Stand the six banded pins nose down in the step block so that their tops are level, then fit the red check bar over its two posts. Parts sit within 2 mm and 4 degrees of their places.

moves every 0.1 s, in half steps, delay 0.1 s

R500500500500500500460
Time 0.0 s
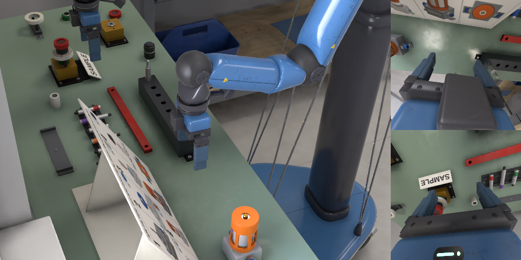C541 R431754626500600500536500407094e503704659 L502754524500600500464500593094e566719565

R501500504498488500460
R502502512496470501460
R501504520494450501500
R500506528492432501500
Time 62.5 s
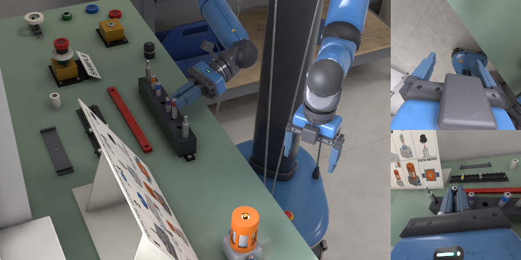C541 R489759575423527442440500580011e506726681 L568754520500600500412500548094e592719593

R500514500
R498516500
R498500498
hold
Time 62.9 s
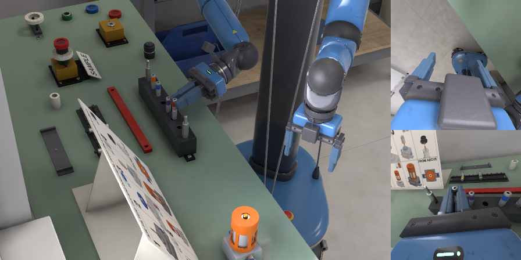C541 R490759575423525442440500580011e507726681 L568754521500600500412500548094e592719593

hold
R500500502
hold
hold
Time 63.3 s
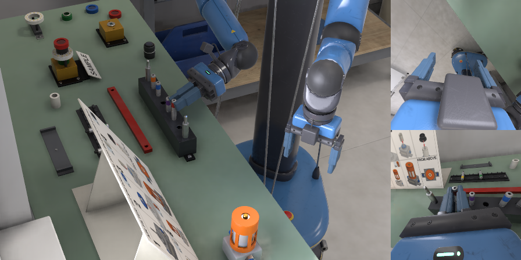C541 R489759574423528442440500580011e506726681 L568754520500600500412500548094e592719593

R500498500
R500496500502500498500
R500494500
R500496502
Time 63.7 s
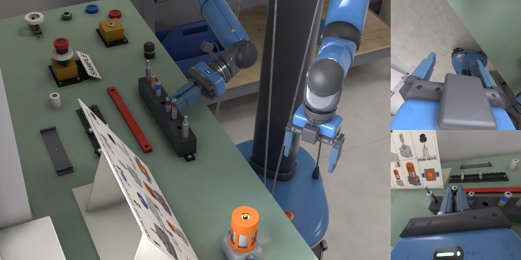C541 R489758575423528442440500580011e506726682 L568754520500600500412500548094e592719593

hold
R500500502
R500504500
R500508500
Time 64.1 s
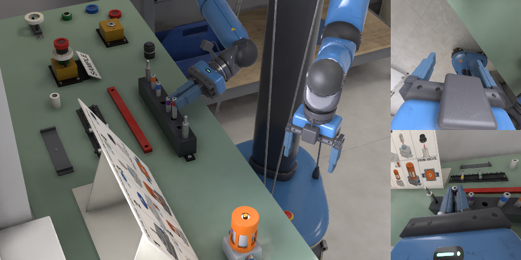C541 R489758575423528442440500580011e506726682 L568754520500600500412500548094e592719593

R500508500
R500510500
R500514500502500498500
R500500498500500500500
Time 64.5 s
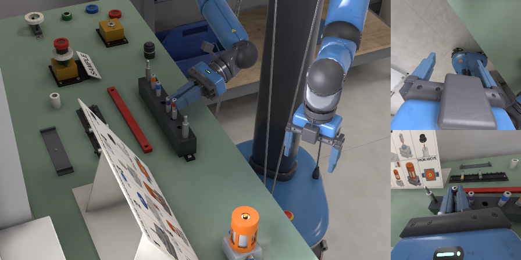C541 R489759575423527442440500580011e507726681 L568754521500600500412500548094e592719593

R500502500502500498500
hold
R500502500
hold
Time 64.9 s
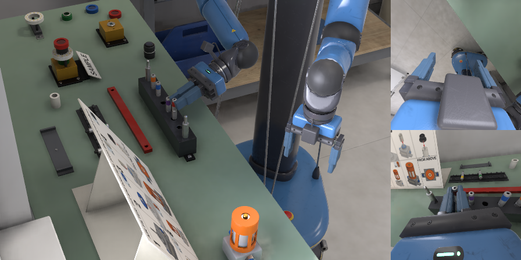C541 R489759575423528443440500580011e506726681 L568754520500600500412500548094e592719593

hold
hold
R500500500502500498500
R500496500
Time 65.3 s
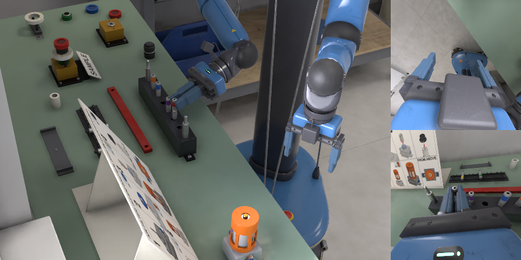C541 R489759575423528443440500580011e506726681 L568754520500600500412500548094e592719593

R500494500
hold
hold
R500502500
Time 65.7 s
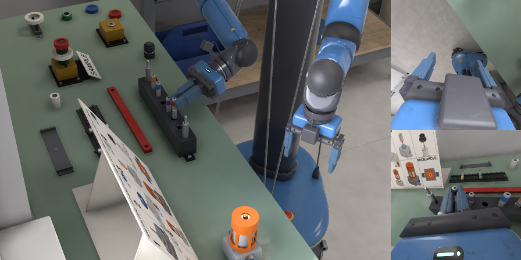C541 R489758575423529443440500580011e506726682 L568754520500600500412500548094e592719593

R500504500
R500506500
R500508500
R500512500
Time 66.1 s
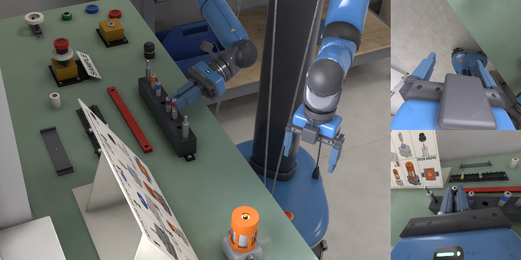C541 R489759575423529443440500580011e506726681 L568754520500600500412500548094e592719593

R500516500
R500500498500500500500
R498500498502500498500
hold
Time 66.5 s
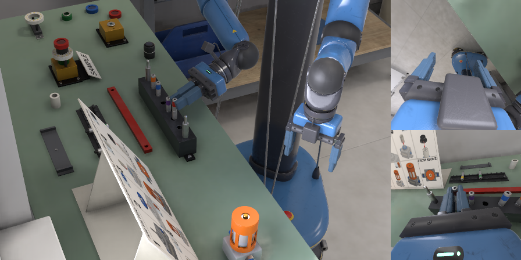C541 R490759575423527442440500580011e507726681 L568754521500600500412500548094e592719593

hold
hold
hold
R502498502502500500500
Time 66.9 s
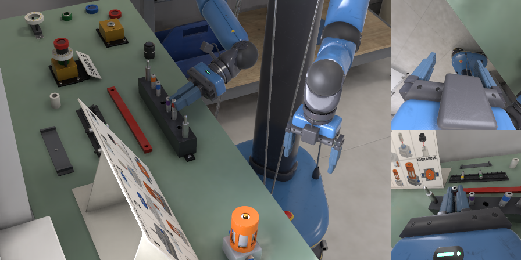C541 R489759575423528443440500580011e506726681 L568754520500600500412500548094e592719593

R500498500504498497500
R500494498503498495500
R500494502
hold
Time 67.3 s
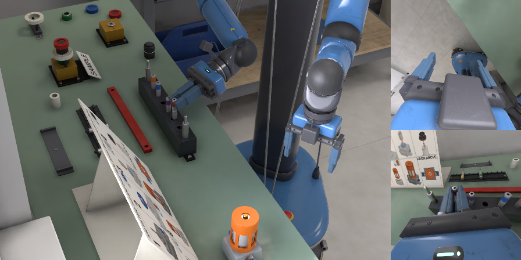C541 R489758575424531443440500580011e506726682 L568754520500600500412500548094e592719593

hold
R502502502
R502506502
R502510502
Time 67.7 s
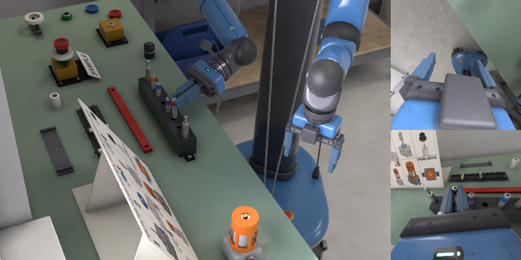C541 R489758575424530442440500580011e506726682 L568754520500600500412500548094e592719593

R500510502
R500512502
R500516502
R500500500502500500500
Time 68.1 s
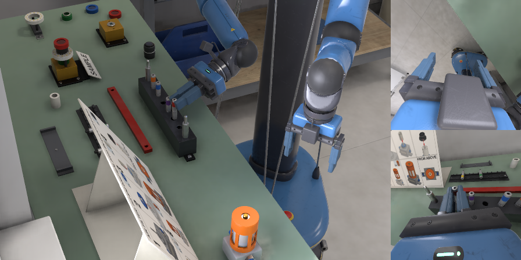C541 R490759575424529442440500580011e506726682 L568754520500600500412500548094e592719593

R500500500504500497500
hold
hold
hold
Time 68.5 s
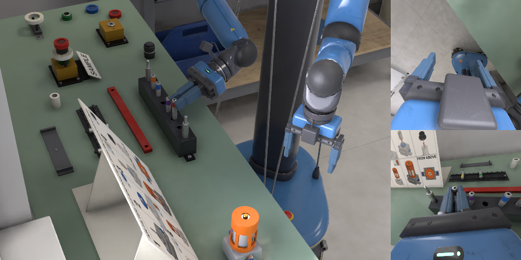C541 R489759575424530443440499580011e506726682 L568754520500600500412500548094e592719593

hold
R500502502
R500504502502500498500
hold
R500506502
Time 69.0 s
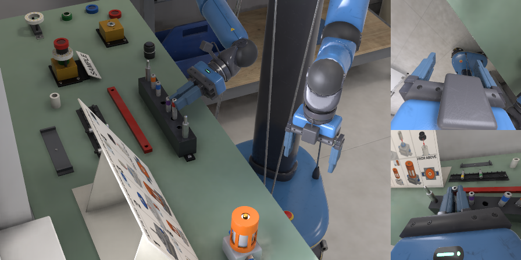C541 R489759575424530442440500580011e506726682 L568754520500600500412500548094e592719593

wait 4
R502506502
hold
R500506500
R500506498
